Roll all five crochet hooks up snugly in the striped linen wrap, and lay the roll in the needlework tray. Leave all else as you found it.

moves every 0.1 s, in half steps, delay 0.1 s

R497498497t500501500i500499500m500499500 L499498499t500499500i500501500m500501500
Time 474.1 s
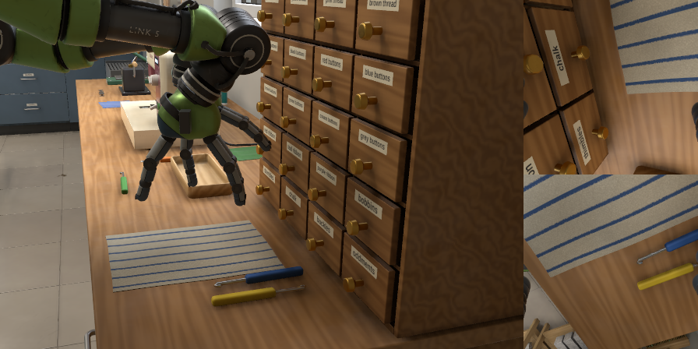C518 R476570455500600500600500498126t500425646i512574647m488574647e418489420 L487570497548588499412548502126t500575645i512426647m488426647e389516499

R503504491505498489500t500509500i500491500m500491500 L493496499506510500500t500491500i500509500m500509500
R505512477513498471500t500512500i500488500m500488500 L486492500513524501500t500488500i500512500m500512500
R508520463520492456500t500511499i500489499m500489499 L477488501520538502500t500489500i500511500m500511500
R514526442520478444500t500510499i500490499m500490499 L468480502527552504500t500489500i500511500m500511500
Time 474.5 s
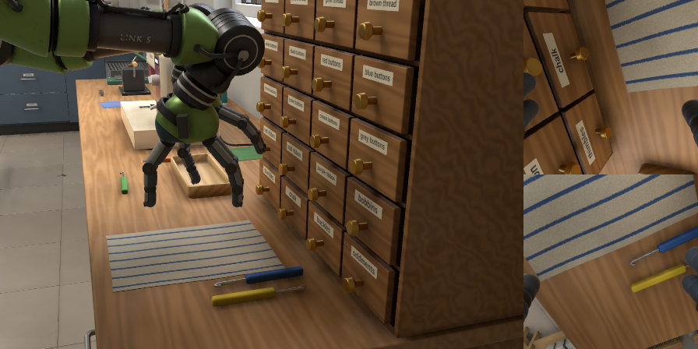C518 R477571454509600504600492499111t500435646i512563647m488563647e414494418 L486569497547588498413547511112t500565646i512436647m488436647e388516499

R523530420511460436500t500511500i500489500m500489500 L459476503534564505500t500489500i500511500m500511500
R537522397495444432500t500512500i500488500m500488500 L449470504540576507500t500489500i500511500m500511500
R545506380480436434500t500512500i500488500m500488500 L439468506543584510500t500489500i500511500m500511500
R549474373464432442500t500512500i500488500m500488500 L431462509544590512500t500489500i500511500m500511500
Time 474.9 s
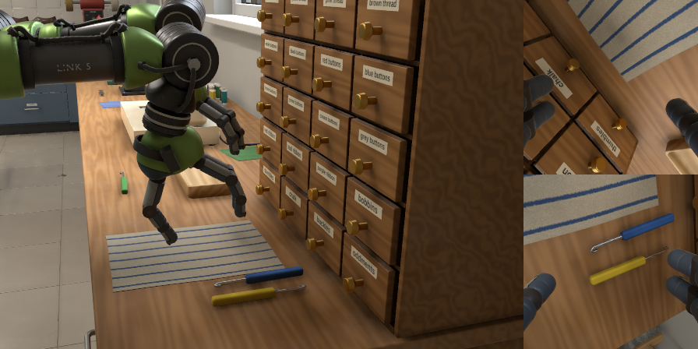C518 R482576441540590515588457519084t500449645i512550647m488550647e396510406 L479565498544590498423539551086t500552646i512449647m488449647e383518498

R548444371451430450500t500512500i500488500m500488500 L424460511544594514500t500489500i500511500m500511500
R546420376441428463500t500512500i500488500m500488500 L415456511543600516500t500489500i500511500m500511500
R545408380433428475500t500512500i500488500m500488500 L413452511541602517500t500489500i500512500m500512500
R549404381429426491500t500512500i500488500m500488500 L410450511539606517500t500488500i500512500m500512500
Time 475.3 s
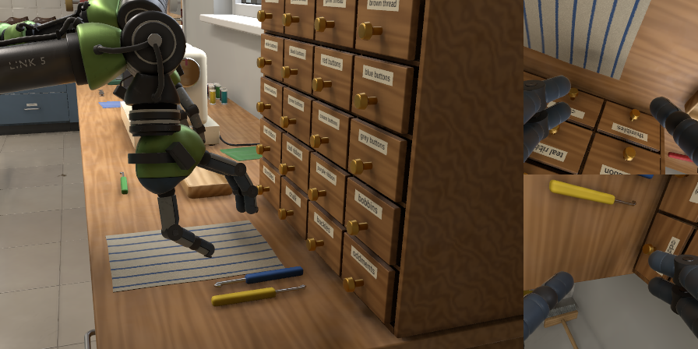C518 R492565417558580513553450569052t500465646i512534647m488534647e386516399 L464558500535594498468514594056t500537646i512464647m488464647e367521498

R553406380428426506500t500504500i500497500m500497500 L411452512536606520500i500508500m500508500
R558414378433424522500t500515496i500488498m500488498 L413454514533608520500t500490497i500508498m500508498
R559424380439424536500t500503500i500498500m500498500 L418456513529606522500t500496500i500504500m500504500
R558434390449424548500t500514496i500489497m500489497 L425460512523604522500t500491498i500507499m500507499
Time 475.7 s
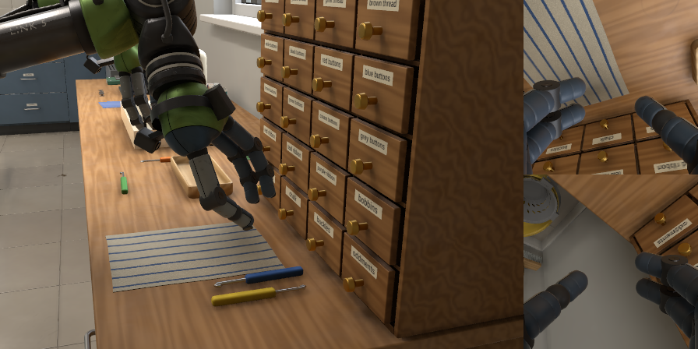C518 R501551398547588505517485597029t500477644i512524646m488524646e394512397 L450550502522597499529495596035t500526645i512474646m488474646e351522501

R553446401459426558500t500497502i500501501m500501501 L432462510520600522500t500482494i500514496m500514496
R543458420473430566500 L442468509516596521500t500497499i500503499m500503499
R534468438485438568500 L451472506510590521500t500507502i500496501m500496501
R520478461493458551500 L461476507506582520500t500511504
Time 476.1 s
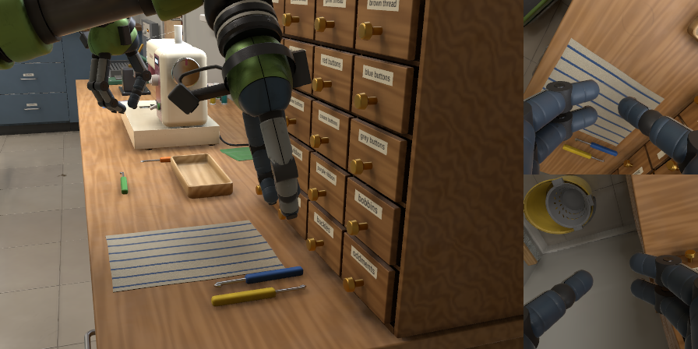C518 R508544384517599501482502598031t500476645i512524646m488524646e408504395 L440545503510599499571493570018t500517642i512482644m488481644e343521502

Rt500499500 L468480505505572518500
R500492494499492510500 L480486503502550513500
hold
R497496500
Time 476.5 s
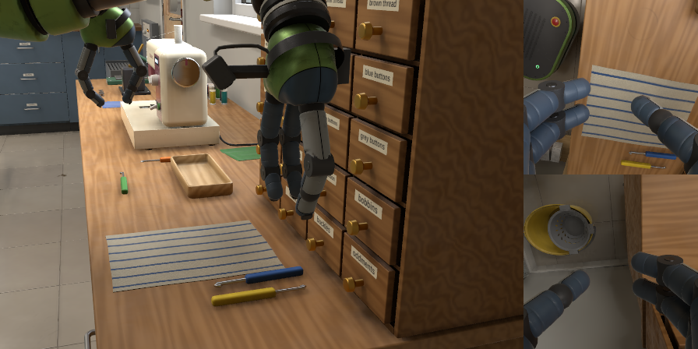C518 R510542381499600500469500595033t500475646i512524647m488524647e418496393 L436542504500600500592500538032t500525645i512476646m488476646e340521501

hold
hold
L497500500
B499503500
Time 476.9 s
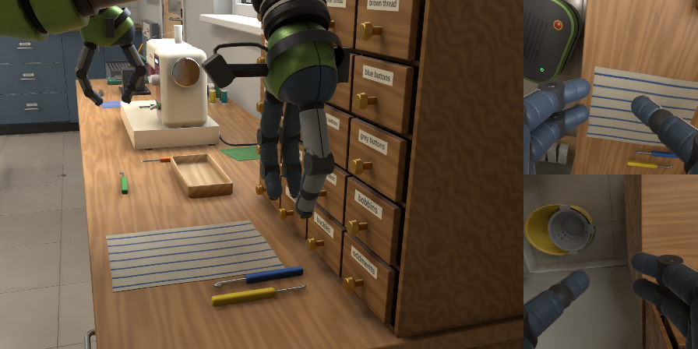C518 R510542381499600500469500595033t500474646i512524647m488524647e419495393 L435542504500600499593501536033t500525645i512476646m488476646e340521501

B497512500
B495525500
B492537500
B489547500
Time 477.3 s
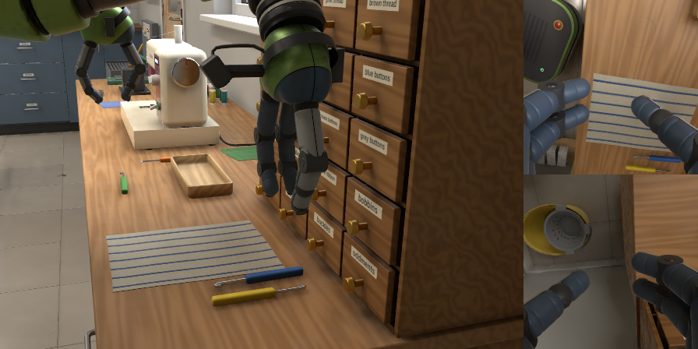C518 R509543387499600501469499595033t500474646i512524647m488524647e417496398 L434542509500600500593500536033t500525645i512476646m488476646e338521506

B487554501
B487558501
B487558500
B487555500
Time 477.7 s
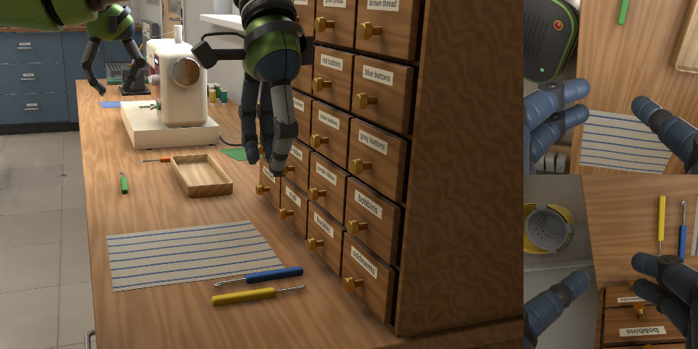C518 R503542416500600500469500595033t500474646i512524647m488524647e411496428 L428542539500600499593501536033t500525645i512476646m488476646e332521535

B489550501
B491542501
B493531500
L500498494 B495518500
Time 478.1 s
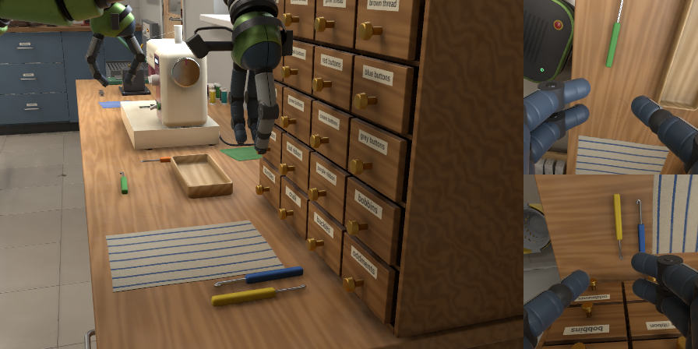C518 R499542435500600499469500595033t500474646i512524647m488525647e408495444 L424542557500600499593501537033t500525645i512476646m488476646e329521551

hold
hold
hold
hold
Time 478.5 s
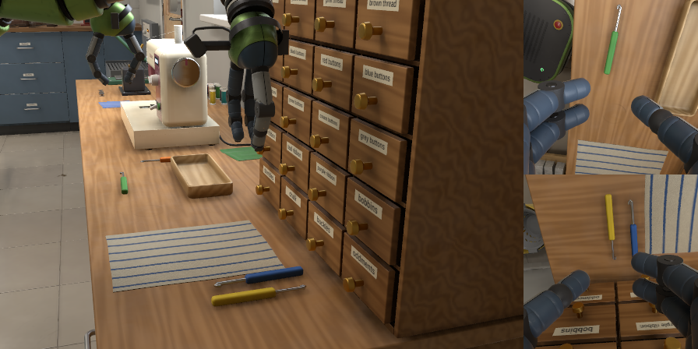C518 R499542436499600500469500595033t500474646i512525647m488525647e407495448 L424542559500600500593500537033t500525645i512476646m488476646e328521556

hold
hold
hold
hold
